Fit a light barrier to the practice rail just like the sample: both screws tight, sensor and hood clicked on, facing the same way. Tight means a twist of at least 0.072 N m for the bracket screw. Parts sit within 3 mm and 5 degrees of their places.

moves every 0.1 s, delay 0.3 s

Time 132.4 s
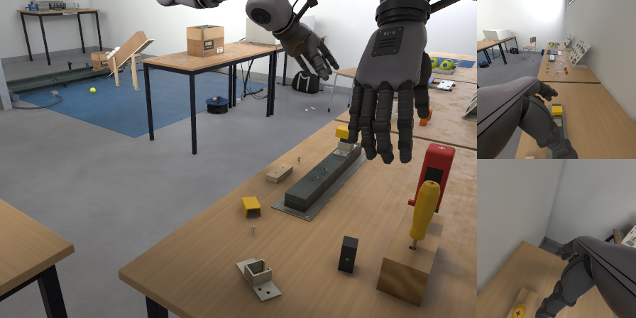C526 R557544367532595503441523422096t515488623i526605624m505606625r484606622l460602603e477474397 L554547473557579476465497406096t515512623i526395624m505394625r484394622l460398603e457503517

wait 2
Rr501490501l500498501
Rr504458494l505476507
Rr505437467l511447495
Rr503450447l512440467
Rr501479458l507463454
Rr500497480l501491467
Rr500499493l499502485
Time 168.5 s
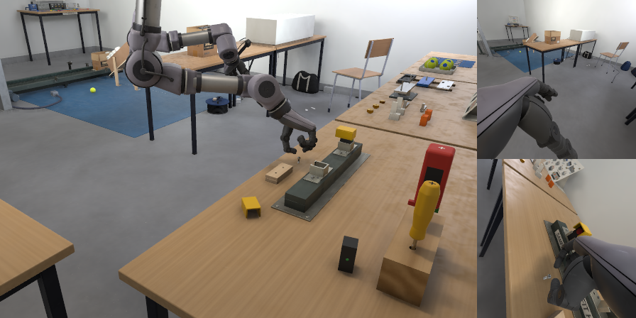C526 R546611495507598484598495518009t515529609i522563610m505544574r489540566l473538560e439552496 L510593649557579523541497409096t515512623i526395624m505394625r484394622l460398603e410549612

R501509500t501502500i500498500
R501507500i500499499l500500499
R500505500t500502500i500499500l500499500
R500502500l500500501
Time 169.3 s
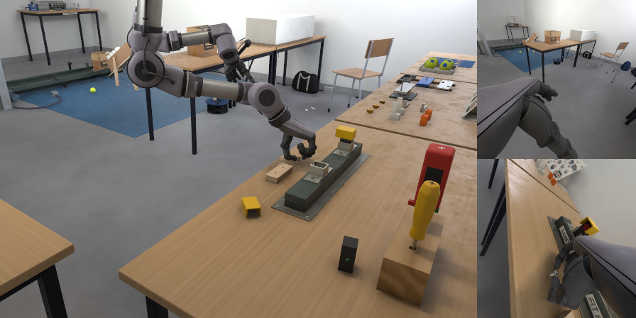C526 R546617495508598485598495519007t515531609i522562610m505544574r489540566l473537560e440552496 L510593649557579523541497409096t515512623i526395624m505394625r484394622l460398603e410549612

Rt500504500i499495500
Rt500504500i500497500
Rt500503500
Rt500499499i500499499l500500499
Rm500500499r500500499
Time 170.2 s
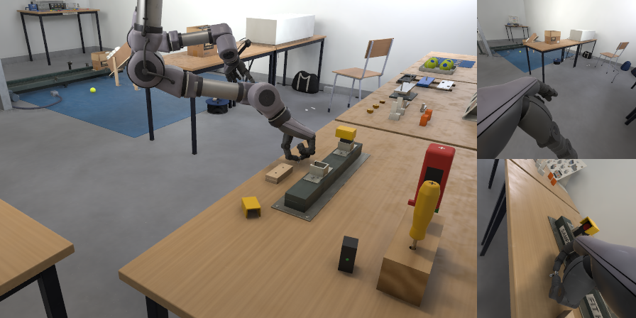C526 R546617495508599485598495519000t515535608i522556610m505544574r489540565l473537559e440552496 L510593649557579523541497409096t515512623i526395624m505394625r484394622l460398603e410549612

R500490500i500499499
R500491500
hold
hold
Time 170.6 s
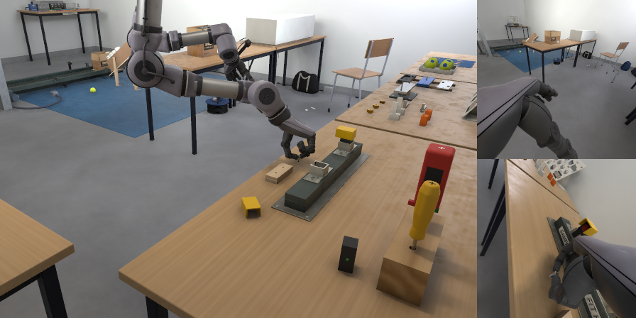C526 R546615495508599485598495519000t516535608i522555610m505544573r489540565l473537558e440552496 L510593649557579523541497409096t515512623i526395624m505394625r484394622l460398603e410549612

hold
R504482491500507500500
R508465481500515500500
R513466470500523500500
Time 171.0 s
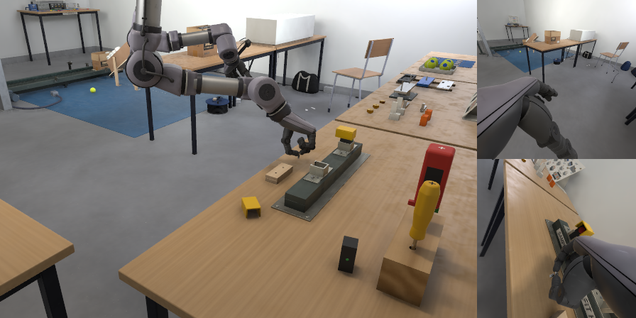C526 R546613495508599485598495519000t515534608i522555609m505544572r489540565l473537558e440552496 L510593649557579523541497409096t515512623i526395624m505394625r484394622l460398603e410549612

R515475462500530500500
R517483457500534500500
R517491457499534500500
R515505464499529500500i500499500
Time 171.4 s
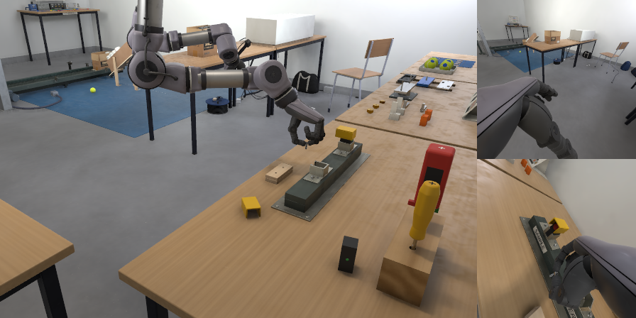C526 R550601485503599484600495492000t515534608i522555609m505544572r489540565l473537558e442552492 L510593649557579523541497409096t515512623i526395624m505394625r484394622l460398603e410549612

R511518474499521500500
R505517486499512500500
R501511495
R500506500
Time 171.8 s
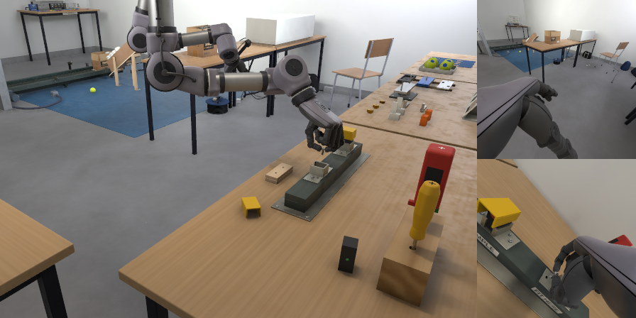C526 R556600468496599484586495449000t515534608i522555610m505544572r489540565l473537558e454552486 L510593648557579523541497409096t515512623i526395624m505394625r484394622l460398603e410549612

R500503500
R500501500
hold
hold
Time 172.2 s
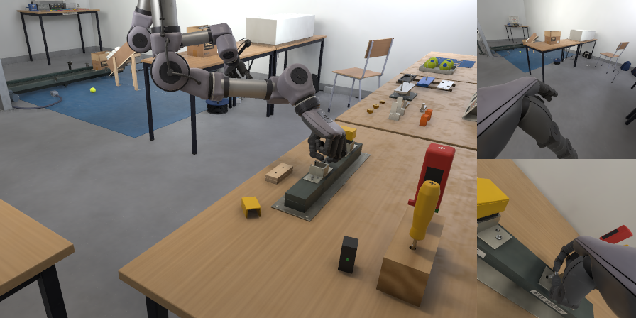C526 R557604466495599484582495443000t515534608i522555610m505544572r489540565l473537558e458552485 L510593649557579523541497409096t515512623i526395624m505394625r484394622l460398603e410549612

hold
R500502501500500501500
R500504501
R501504501
R501503500
R500502500500499500500
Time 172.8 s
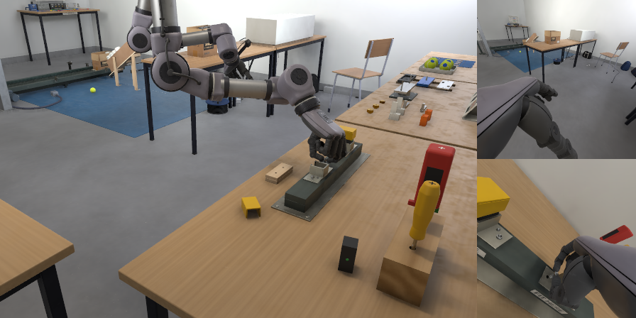C526 R557605466494598484582495443000t515534608i522555610m505544572r489540565l473537558e458552486 L510593648557579523541497409096t515512623i526395624m505394625r484394622l460398603e410549612

R500502500
hold
hold
hold
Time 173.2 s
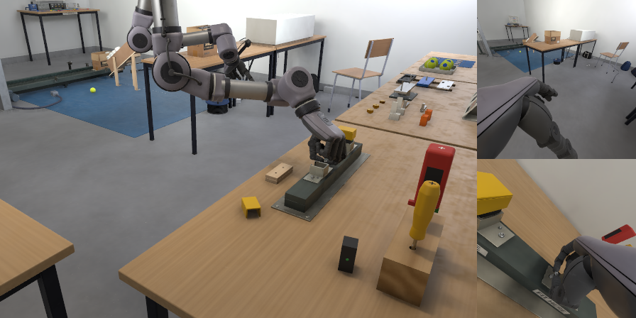C526 R557606466494598484582496444000t515534608i522555610m505544572r489540565l473537558e458552486 L510593649557579523541497409096t515512623i526395624m505394625r484394622l460398603e410549612

R500501500
R500502501
R500503501
hold
R500501500
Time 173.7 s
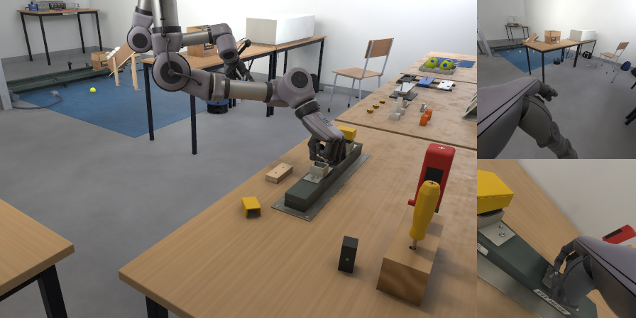C526 R557607466494598484583496444000t515534608i522555610m505544572r489540565l473537558e458552486 L510593649557579523541497409096t515512623i526395624m505394625r484394622l460398603e410549612

R500501500
hold
hold
R500499500
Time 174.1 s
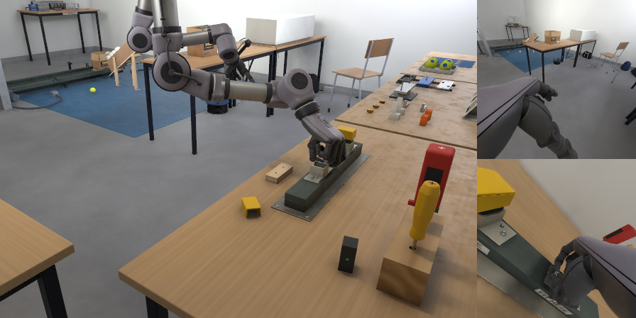C526 R557607466494598484583496444000t515535608i522555610m505544572r489540565l473537558e458552486 L510593648557579523541497409096t515512623i526395624m505394625r484394622l460398603e410549612

R500498500
R501498500
hold
R501500500
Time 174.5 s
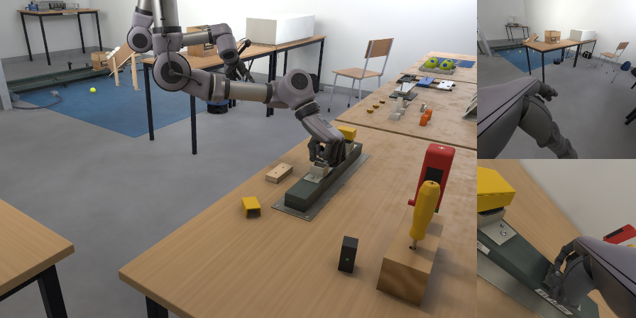C526 R557607466494598484583496444000t515535608i522555610m505544572r489540565l473537558e458552486 L510593649557579523541497409096t515512623i526395624m505394625r484394622l460398603e410549612

R500501500
R500502500
hold
R500501501
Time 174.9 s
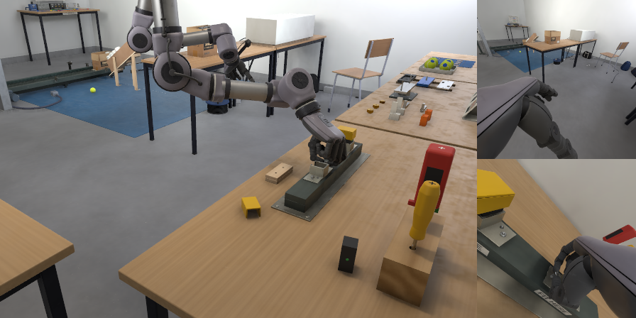C526 R557607466494598484583496444000t515535608i522555610m505544572r489540565l473537558e458552486 L510593649557579523541497409096t515512623i526395624m505394625r484394622l460398603e410549612

hold
R500500500
hold
hold
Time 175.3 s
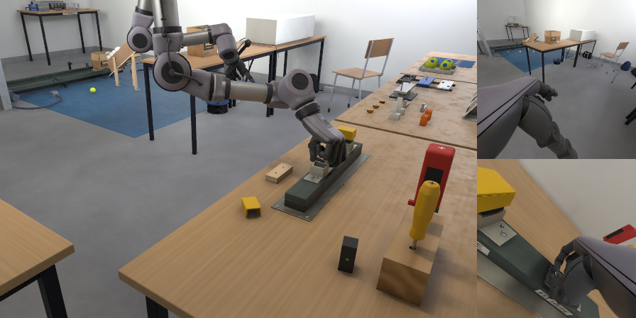C526 R557608466494598484583496444000t515535608i522555610m505544572r489540565l473537558e458552487 L510593648557579523541497409096t515512623i526395624m505394625r484394622l460398603e410549612

R500501500
hold
hold
hold
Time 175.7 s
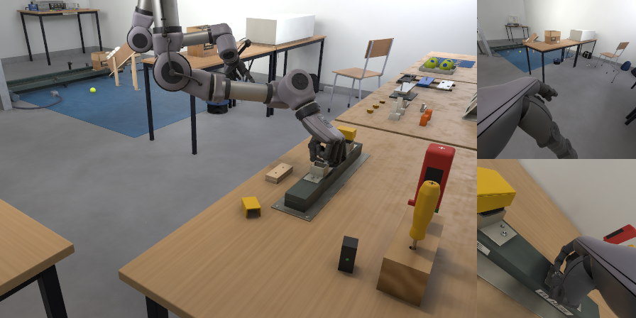C526 R557608466494598484583496444000t515535608i522555610m505544572r489540565l473537558e459552487 L510593648557579523541497409096t515512623i526395624m505394625r484394622l460398603e410549612

R500501500
R500502500
hold
R500501500t500499500i500501500
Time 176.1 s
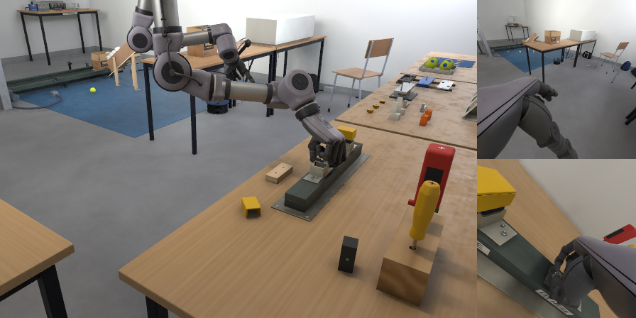C526 R557608466494598484583496444000t515535608i522555610m505544572r489540565l473537558e459552487 L510593649557579523541497409096t515512623i526395624m505394625r484394622l460398603e410549612

R500501500
Rt500499500i500501500
Rt500498500i500502500
R500499500t500496500i500504500
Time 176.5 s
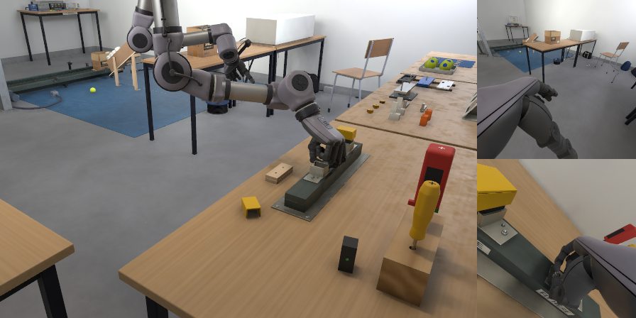C526 R557608466494598484583496444000t515534608i522555610m505544572r489540565l473537558e459552487 L510593649557579523541497409096t515512623i526395624m505394625r484394622l460398603e410549612

R500493500t500495500i500507500m500500501
R500485500t500497500r500500501l500500501
R500476500t501500500i500503500m500500501
R500471500m500500501r500500501l500500501
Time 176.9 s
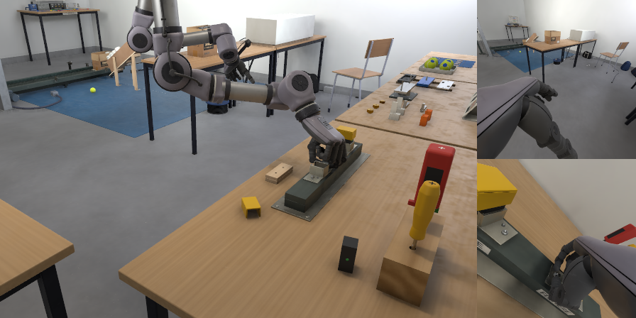C526 R557608466494598484583496444004t515532608i522558610m505544572r489540565l473537558e459552487 L510593649557579523541497409096t515512623i526395624m505394625r484394622l460398603e410549612

R500481500l500500501
hold
hold
hold
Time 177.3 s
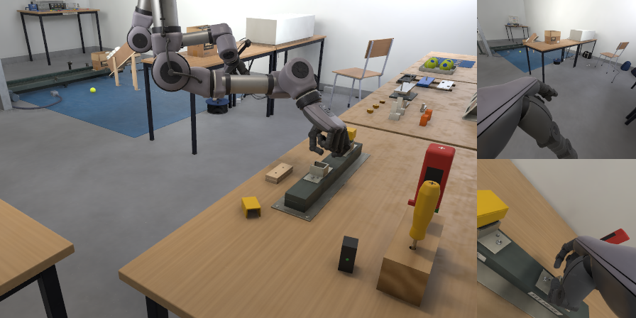C526 R557599466494599484583495444009t516530608i522563610m505544574r489540566l473537559e458552485 L510593649557579523541497409096t515512623i526395624m505394625r484394622l460398603e410549612

hold
Rt499497504i500504506m500500504r500500501
Rt499486513i501517515m500505523r500498513l500498505
Rt500475516i503533515m500528544r500510539l500501527
Rt501468510i503532507m500551543r497547553l496525546
Rt500472502i502523499m500550525r495564539l489558538
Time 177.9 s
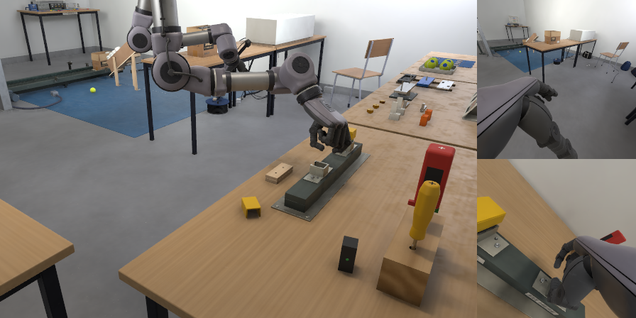C526 R557597466494598484583496444010t516529609i522564611m505544575r489540566l473537560e458552485 L510593649557579523541497409096t515512623i526395624m505394625r484394622l460398603e410549612

Rm500532508r496547516l488559516
Rt500492498m500517500r498522500
Rr499510498l497515494
Rl499506497
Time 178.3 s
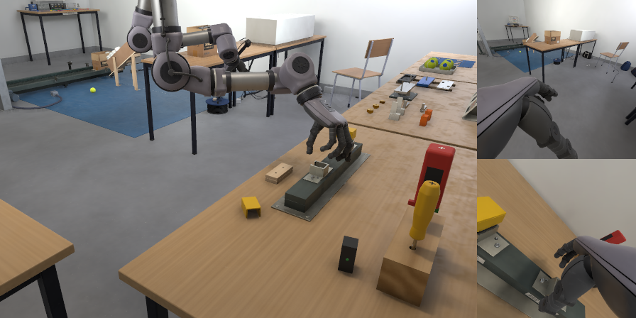C526 R557597466494598484583496444085t515496625i525601625m505589625r486580622l469562607e458552485 L510593649557579523541497409096t515512623i526395624m505394625r484394622l460398603e410549612

hold
Rl500500501
R500499499t500504501i500497501m500499500r500499500l500500501
R502487492502506498500t500510502i499492501m500495500r500495500l501497501
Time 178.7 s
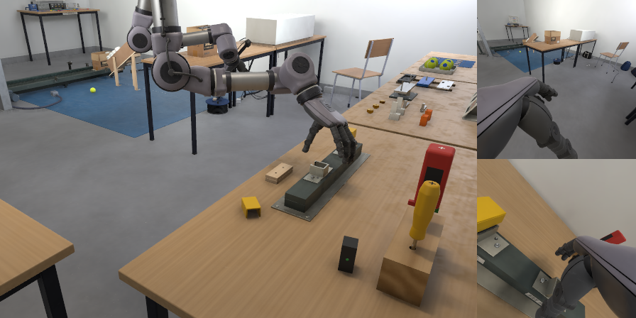C526 R557597466494598484583496444096t515488623i526605624m505606625r484605622l461601604e458552485 L510593649557579523541497409096t515512623i526395624m505394625r484394622l460398603e410549612

R505471481505513495500t500513501i499489501m500492500r501492500l501496502
R509465471508519492500t500513501i499489500m500490500r501490500l501494503
R511467465510524489500t500511500i499490500m500489500r501490500l502492504
R511472463509526487500t500505500i500496500m500489500r501490500l501495502
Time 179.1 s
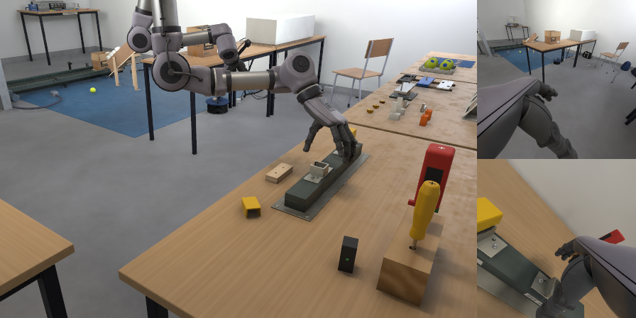C526 R557595465495599485581495441096t515492624i525601625m505604625r484604622l461600604e459552484 L510593649557579523541497409096t515512623i526395624m505394625r484394622l460398603e410549612

R511475461508527486500t500504500i500495500m500495500r500495500l501495502
R510479462506527486500m500495500r500495500l501496501
R510481462504527485500i500499500m500501500l501496501
R510482464502527484500t499500500i500499500m500499500r500499500l500498500
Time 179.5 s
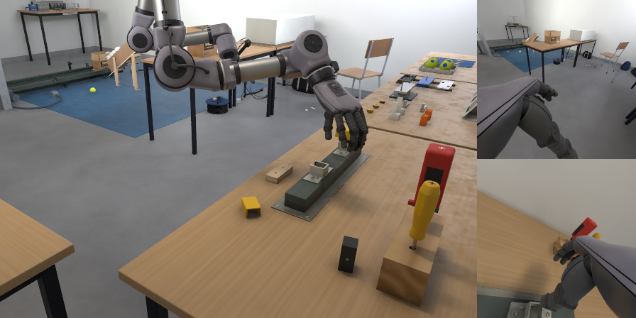C526 R562581451508600498555494416068t515506624i524588626m505591625r485591622l462592608e463547467 L510593649557579523541496409096t515512623i526395624m505394625r484394622l460398603e410549612

R510483463501527484500r500499500l500500499
R511484464499527483500t500501500
R511485464497528484500
R511487465495528484500t500499500l499504499
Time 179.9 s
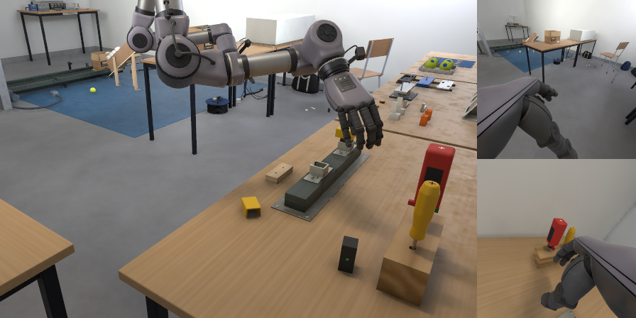C526 R568572434530595498515493401064t515508624i524586626m505588625r486586622l464583611e468541456 L510593648557579523541496409096t515512623i526395624m505394625r484394622l460398603e410549612

R512488465493528484500t500499500m500498500l499504499
R512492466491527486500t500500499
R513496466490527487500t500501500
R509499478493519491500l500501499
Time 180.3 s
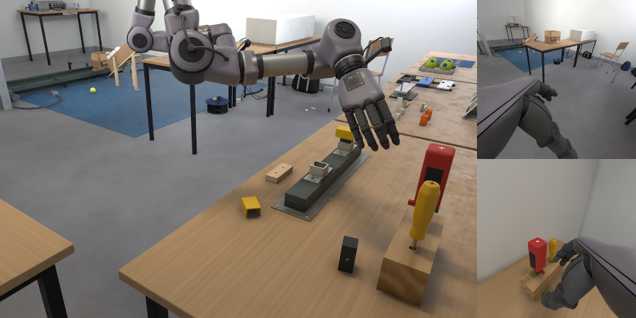C526 R573565417548585478471492405063t515508624i524585625m505587625r486586622l465582611e476538455 L510593649557579523541497409096t515512623i526395624m505394625r484394622l460398603e410549612

R504500493l500502499
R500502500499501499500l500501499
Rl499503499
hold
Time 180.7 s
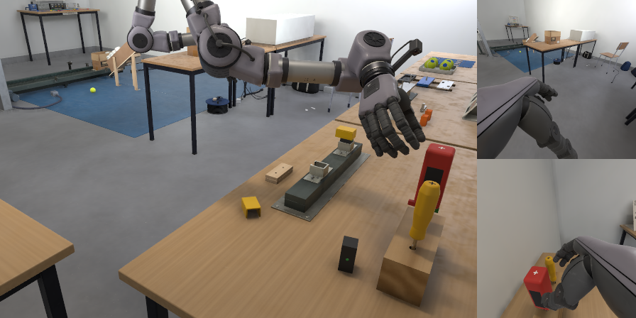C526 R578562403550571450437490423062t515508624i524585625m505586625r486586622l464584611e491536461 L510593649557579523541497409096t515512623i526395624m505394625r484394622l460398603e410549612

hold
R505503496
R513507491
R517508489500500499500
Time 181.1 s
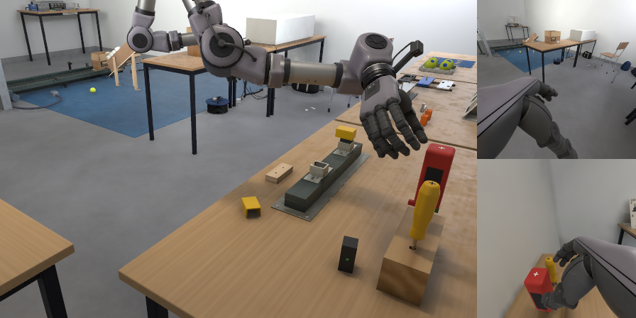C526 R578562403550570449436490423062t515509624i524585625m505586625r486586622l465582611e491536462 L510593649557579523541497409096t515512623i526395624m505394625r484394622l460398603e410549612

R516508490r500499500l499506498
R512507492t500504500i500496500m500496500r500496500l499503498
R509505494t500505500i500495500m500495500r500495500l500501499
R505503497i500495500m500495500r500495500l500501499
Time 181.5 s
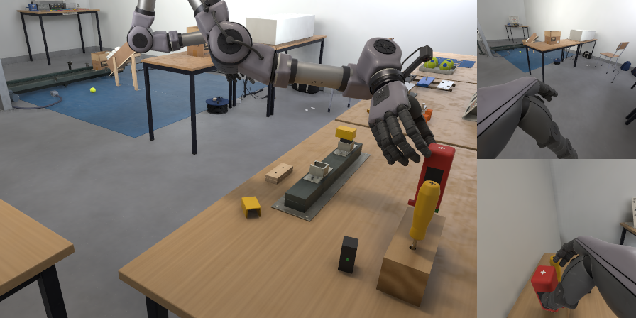C526 R583565399550570449436490423062t515509624i524585625m505586625r486586622l465582611e497534464 L510593649557579523541497409096t515512623i526395624m505394625r484394622l460398603e410549612

R502501499t500504500i500495500m500495500r500495500l500502498
Rt500504500i500495500m500495500r500495500
Rt500504500i500495500m500495500r500495500l499503498
Rt500504500i500495500m500495500r500495500l499506499
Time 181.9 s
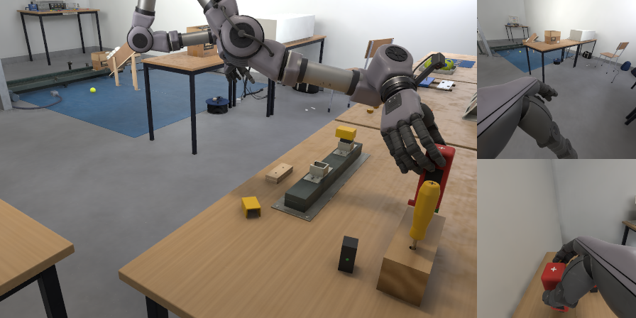C526 R587567397551570449436490423053t515513624i524581625m505581625r486581622l465580611e502531466 L510593648557579523541497409096t515512623i526395624m505394625r484394622l460398603e410549612

Rt500504500i500495500m500495500r500495500
Rt500504500i499495500m500495500r500495500
Rt500501500i500499500m500499500r500495500l500499500
Rt501517496i499492498m500497499r500498500l500498501
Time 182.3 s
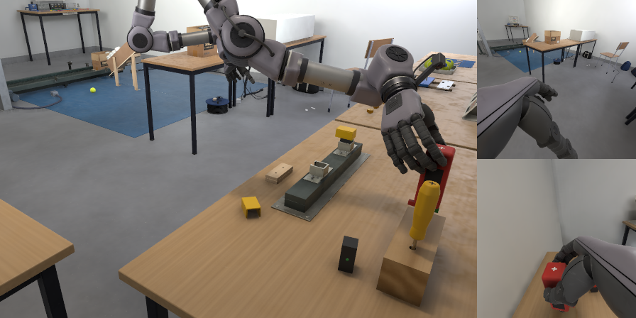C526 R587567397551570449436490423043t515517624i523575625m505575625r487575622l464585609e502530466 L510593648557579523541497409096t515512623i526395624m505394625r484394622l460398603e410549612

Rt503533491i499485496m500494498r500496499l500497501
Rt504540486i498481494m500491497r500495499
R500487500m500490497l500499500
R500469500t503539486i498478494m500488497r500494498
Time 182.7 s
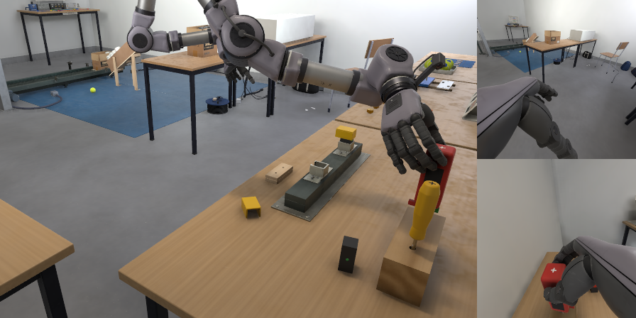C526 R587567397551570449436490423039t515518625i523572625m505572625r487572622l464587609e502531466 L510593648557579523541497409096t515512623i526395624m505394625r484394622l460398603e410549612

R501455499499500500500
R501453499m500488496l500499500
R495462513500498500500t504539485
R486476532500496500500
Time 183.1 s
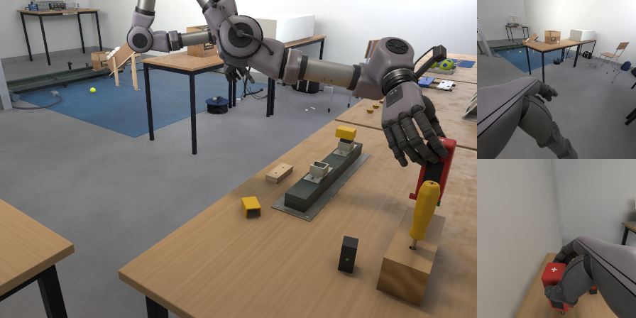C526 R587561397551570449436491423036t515521624i523572625m505572625r487572622l464585610e501530464 L510593649557579523541497409096t515512623i526395624m505394625r484394622l460398603e410549612

R480488544500494500500
R479494547500493500500
R480496547500493500500
R480498548500493500500
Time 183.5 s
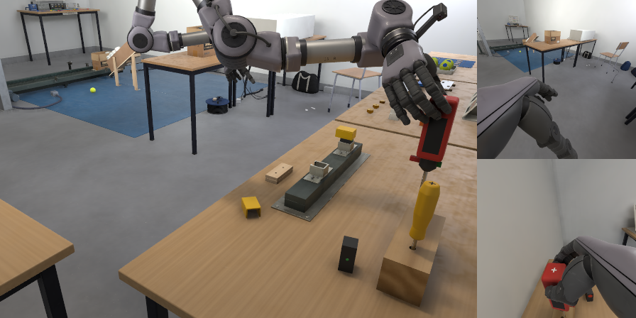C526 R584545403552570451439490421036t514520624i523571626m505572625r487572621l464584610e496532460 L510593648557579523541497409096t515512623i526395624m505394625r484394622l460398603e410549612

R479500549501493500500
R479501548501494500500
R480502548500494500500t506539485r500495499
R480503549500493500500
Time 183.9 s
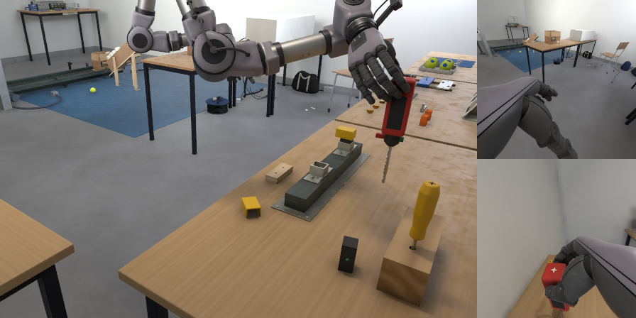C526 R575543425557570457448490415036t514521624i523571626m505572625r487572621l464584610e485540466 L510593648557579523541497409096t515512623i526395624m505394625r484394622l460398603e410549612

R480505549501493500500
R480507548501493500500
R482514543500494500500
R485521536500495500500
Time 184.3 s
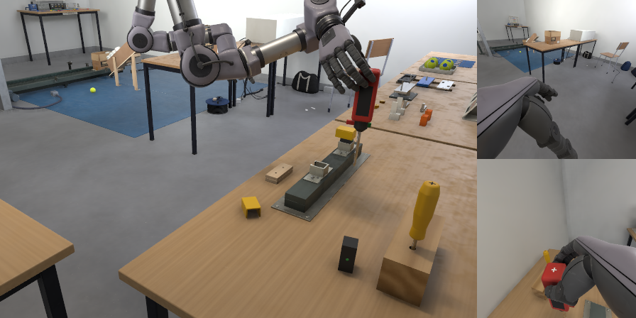C526 R566544446561570463456491411036t515521624i523571626m505572625r487572621l464584610e476549481 L510593649557579523541497409096t515512623i526395624m505394625r484394622l460398603e410549612

R490519522500496500500
R497511508
R500505500
R501502499
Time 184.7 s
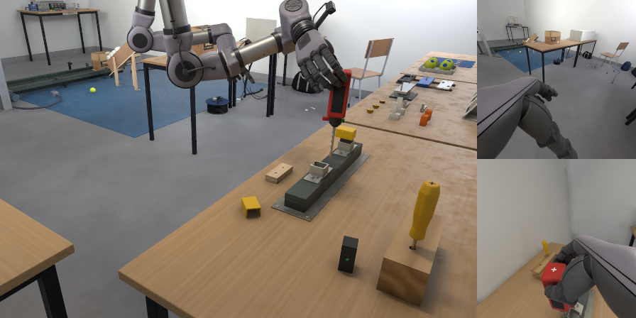C526 R558550465564570469464491407036t515521624i523571626m505572625r487572621l464584610e463553501 L510593649557579523541497409096t515512623i526395624m505394625r484394622l460398603e410549612

R500501500
hold
hold
R500502501
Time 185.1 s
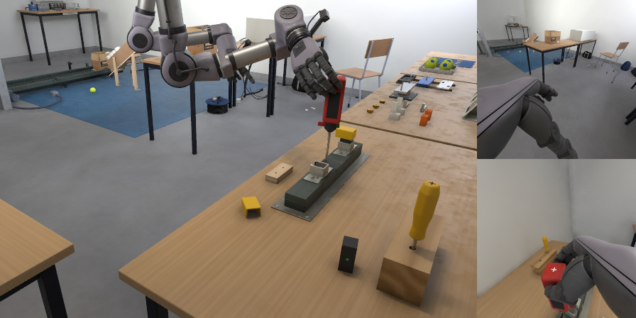C526 R557554467564570470466491406036t515521624i523571626m505572625r487572621l464584610e460553503 L510593648557579523541497409096t515512623i526395624m505394625r484394622l460398603e410549612

R500505501501500499500
R499505501
R499503500
R500503500
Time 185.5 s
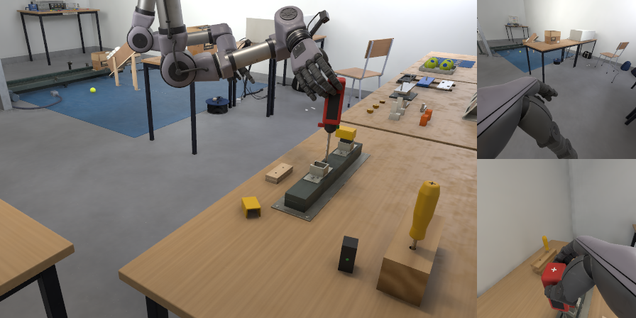C526 R557555467564570470466491406036t515521624i523571626m505572625r487572621l464584610e460553503 L510593649557579523541497409096t515512623i526395624m505394625r484394622l460398603e410549612

R501503500
R500504500
R499505500
hold
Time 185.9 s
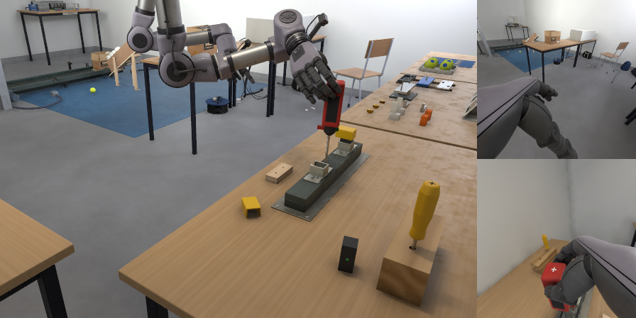C526 R557556467565570470466492406036t515521624i523571626m505572625r487572621l464584610e459553503 L510593648557579523541497409096t515512623i526395624m505394625r484394622l460398603e410549612

R500505501
R500505501
hold
hold
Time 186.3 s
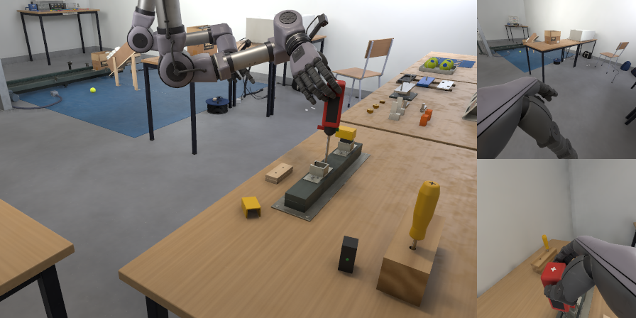C526 R557556467565570470466492406036t516521624i523572626m505572625r487572621l464584610e459553503 L510594648557579523541497409096t515512623i526395624m505394625r484394622l460398603e410549612

hold
hold
hold
R499505501
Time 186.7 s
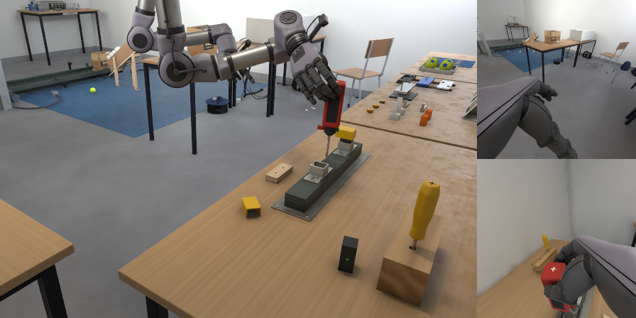C526 R558556467565570470466492406036t516521624i523572626m505572625r487572621l464584610e459553503 L510594648557579523541497409096t515512623i526395624m505394625r484394622l460398603e410549612

hold
hold
hold
Rt503538485i498478493
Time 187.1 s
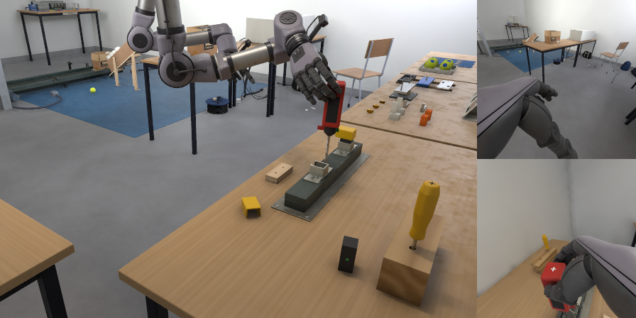C526 R557556467565570470466492406036t516521624i523572626m505572625r487572621l464584610e459553503 L510594648557579523541497409096t515512623i526395624m505394625r484394622l460398603e410549612

hold
hold
hold
hold
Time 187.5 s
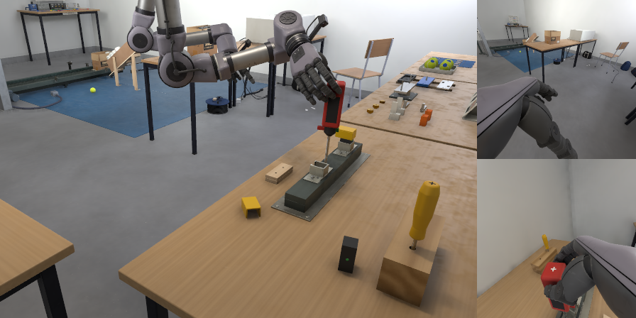C526 R557556467565570470466492406036t516521624i523572626m505572625r487572621l464584610e458553503 L510594648557579523541497409096t515512623i526395624m505394625r484394622l460398603e410549612

hold
R500505501
hold
hold
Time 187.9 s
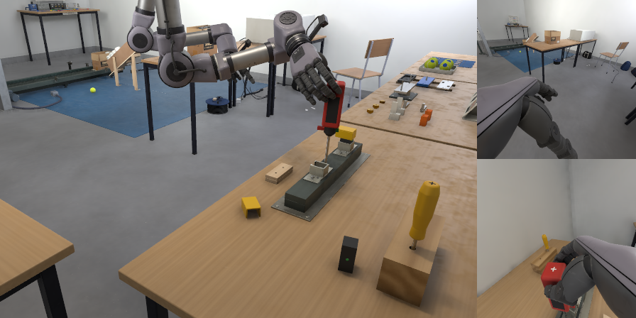C526 R557557467565570470466492406036t516521624i523572626m505572625r487572621l464584610e458553503 L510593648557579523541497409096t515512623i526395624m505394625r484394622l460398603e410549612

hold
hold
hold
hold
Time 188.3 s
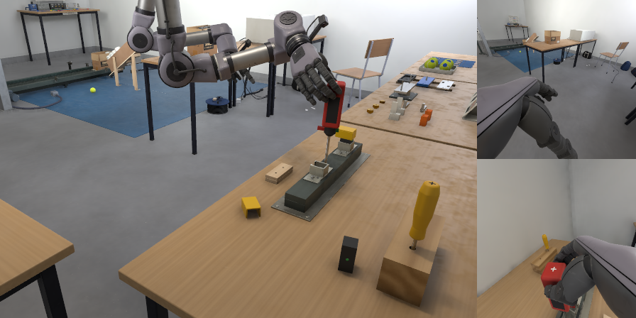C526 R558557467565570470466492406036t516521624i523572626m505572625r487572621l464584610e459553503 L510593648557579523541497409096t515512623i526395624m505394625r484394622l460398603e410549612

R499505500
Rt502538486
hold
hold
